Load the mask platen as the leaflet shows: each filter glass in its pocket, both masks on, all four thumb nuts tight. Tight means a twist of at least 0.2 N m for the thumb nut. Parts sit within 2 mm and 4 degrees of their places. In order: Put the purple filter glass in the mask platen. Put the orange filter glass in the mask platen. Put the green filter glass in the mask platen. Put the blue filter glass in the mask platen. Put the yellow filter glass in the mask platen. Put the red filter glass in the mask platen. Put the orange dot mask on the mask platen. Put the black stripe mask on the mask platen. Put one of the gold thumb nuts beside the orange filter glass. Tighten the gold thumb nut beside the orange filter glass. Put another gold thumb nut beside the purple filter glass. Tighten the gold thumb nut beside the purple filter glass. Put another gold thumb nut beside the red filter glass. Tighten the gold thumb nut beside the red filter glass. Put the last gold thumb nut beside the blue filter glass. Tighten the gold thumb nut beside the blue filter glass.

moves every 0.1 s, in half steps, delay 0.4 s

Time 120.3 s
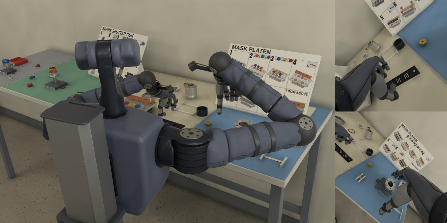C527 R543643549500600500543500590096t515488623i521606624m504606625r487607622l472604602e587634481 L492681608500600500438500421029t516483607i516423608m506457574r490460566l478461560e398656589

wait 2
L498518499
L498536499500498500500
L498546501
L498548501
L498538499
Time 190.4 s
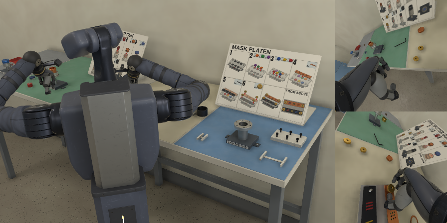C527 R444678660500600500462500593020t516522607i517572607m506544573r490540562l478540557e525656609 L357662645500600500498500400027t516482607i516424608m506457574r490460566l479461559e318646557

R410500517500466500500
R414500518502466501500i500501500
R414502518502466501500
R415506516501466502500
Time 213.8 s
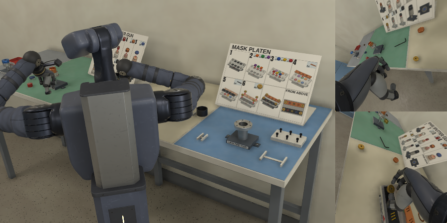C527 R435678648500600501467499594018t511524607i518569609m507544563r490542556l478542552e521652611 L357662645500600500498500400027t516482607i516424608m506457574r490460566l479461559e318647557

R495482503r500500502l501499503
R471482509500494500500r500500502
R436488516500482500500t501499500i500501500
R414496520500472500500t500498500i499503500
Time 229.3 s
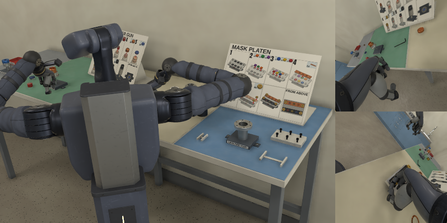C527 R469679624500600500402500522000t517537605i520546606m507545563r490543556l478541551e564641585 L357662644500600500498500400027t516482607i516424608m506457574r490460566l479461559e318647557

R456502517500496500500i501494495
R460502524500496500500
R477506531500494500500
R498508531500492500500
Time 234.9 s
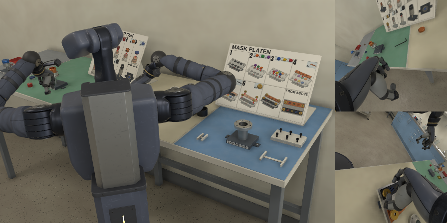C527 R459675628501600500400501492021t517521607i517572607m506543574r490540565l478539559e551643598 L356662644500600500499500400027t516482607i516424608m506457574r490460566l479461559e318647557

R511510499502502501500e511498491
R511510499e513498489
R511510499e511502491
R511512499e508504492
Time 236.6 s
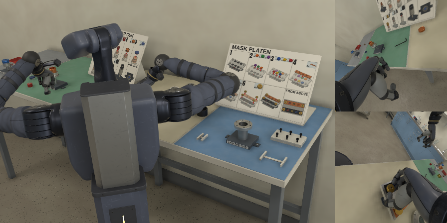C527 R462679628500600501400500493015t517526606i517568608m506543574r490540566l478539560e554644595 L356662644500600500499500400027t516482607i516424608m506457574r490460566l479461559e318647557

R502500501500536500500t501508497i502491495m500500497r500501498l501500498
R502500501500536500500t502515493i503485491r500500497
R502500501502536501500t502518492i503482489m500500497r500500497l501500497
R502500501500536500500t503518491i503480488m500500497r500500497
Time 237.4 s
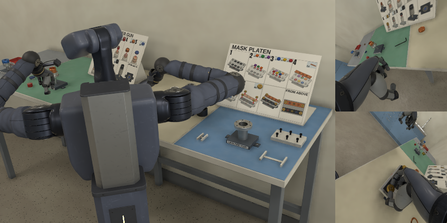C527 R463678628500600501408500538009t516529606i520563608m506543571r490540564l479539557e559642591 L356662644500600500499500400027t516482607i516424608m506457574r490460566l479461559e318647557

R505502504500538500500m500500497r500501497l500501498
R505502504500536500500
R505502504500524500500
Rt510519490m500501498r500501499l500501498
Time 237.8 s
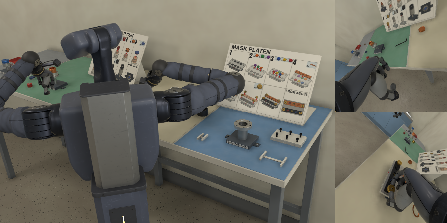C527 R462678628500600500421500562009t513529607i519564609m506544567r490540560l479540555e559642591 L356662644500600500499500400027t516482607i516424608m506457574r490460566l479461559e318647557

hold
hold
R502500501500500500500t511519490m500501499r499501499
hold
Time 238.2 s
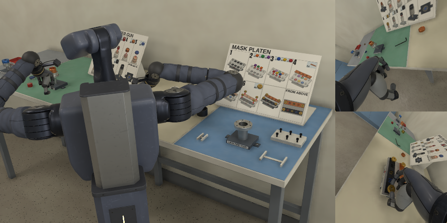C527 R462678627500600501437499578009t511530606i519564609m506544565r490541557l479541553e557641593 L356662644500600500499500400027t516482607i516424608m506457574r490460566l479461559e318647557

hold
hold
R500500500500500500500t512519490r500501500
hold
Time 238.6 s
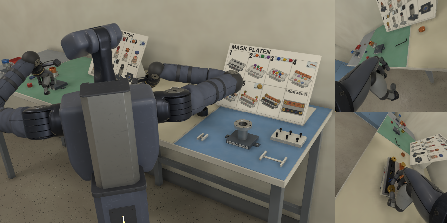C527 R462678627500600501437499577010t511530606i519564609m506545563r490542556l478541551e557641593 L356662644500600500499500400027t516482607i516424608m506457574r490460566l479461559e318647557

hold
hold
Rt509514494i502485492
Rt503504499i500495498
Rt500499500i500501500
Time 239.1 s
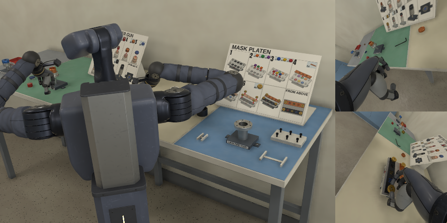C527 R462678628499600501436499577010t511530607i519564609m506545562r490543556l478541551e557641593 L356662644500600500499500400027t516482607i516424608m506457574r490460566l479461559e318647557

Rt499497500i499503500
Rt499496500i499504500
Rt499495501i499506500m500500501
Rt502496500i498506499m500499505r500500503l501498503
Rt504497500i499504499m500499506r500498506l501498505
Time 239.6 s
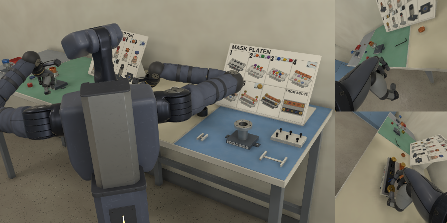C527 R462678627499600501436499577011t512529606i519564609m506545562r490543556l478541551e557641593 L356662644500600500499500400027t516482607i516424608m506457574r490460566l479461559e318647557

Rt505499499i499501499m500500506r500499504l500499504
Rm500500506r500497504l500500502
R500496500t502500500m500499505r500498504l500500502
R504486501501504498500m500499504
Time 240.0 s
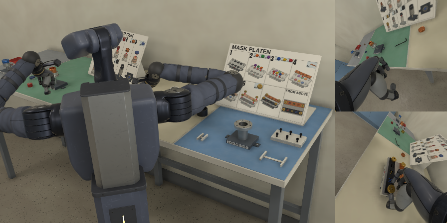C527 R462678628499600501437499577019t511524607i518570609m506545564r490543557l478541552e557641593 L356662644500600500499500400027t516482607i516424608m506457574r490460566l479461559e318647557

R504474499501506498500l500500502
R501454488r500501501l500500502
R496436478t500496500i499505500r500501501
R494426467t498488507i498513509
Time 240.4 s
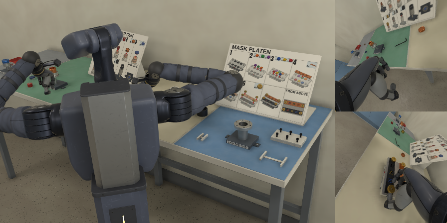C527 R462678628500600501437499578020t516523606i517571608m506544573r490539564l478539557e557641593 L356662644500600500499500400027t516482607i516424608m506457574r490460566l479461559e318647557

R496424462t498486513i498513513l501500501
R495434464t499488512
R496448470t498493507i500504505
R496464478498500499500t500498503
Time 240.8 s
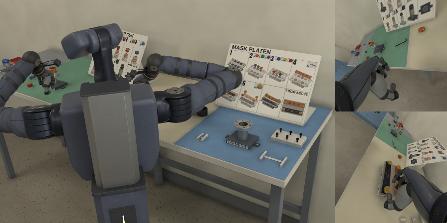C527 R462666624500600501439499579023t516520607i516574608m506543574r490540566l478539559e556637594 L356662644500600500499500400027t516482607i516424608m506457574r490460566l479461559e318647557

R498478485t499500501e493480502
R500490494t501500500
hold
R500500500
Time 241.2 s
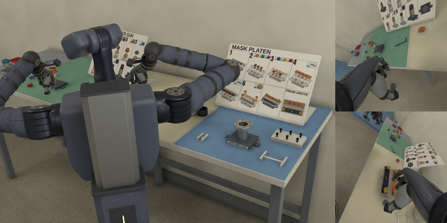C527 R461653617500600501439499579044t514506621i515587621m506543574r490540566l479539559e554630596 L356662644500600500499500400027t516482607i516424608m506457574r490460566l479461559e318647557

hold
hold
hold
hold
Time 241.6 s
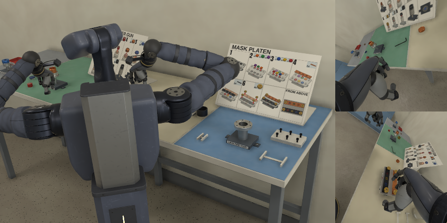C527 R461651615500600500439500579044t515506621i515588622m506543574r490540566l479539559e554627596 L356662644500600500499500400027t516482607i516424608m506457574r490460566l479461559e318647557

hold
hold
hold
hold
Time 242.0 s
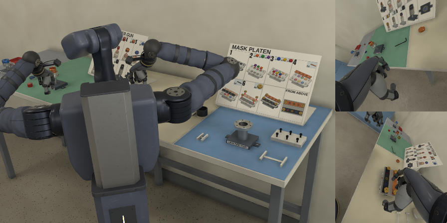C527 R461651615500600500439500579044t515506621i515588622m506543574r490540566l479539559e554627596 L356662644500600500499500400027t516482607i516424608m506457574r490460566l479461559e318647557

hold
hold
hold
hold
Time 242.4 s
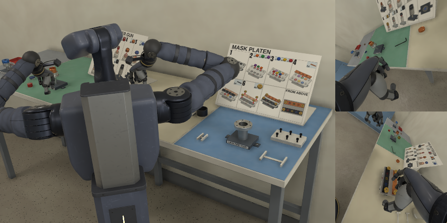C527 R461651615500600500439500579044t515506621i515588622m506543574r490540566l479539559e554627596 L356662644500600500499500400027t516482607i516424608m506457574r490460566l479461559e318647557

done
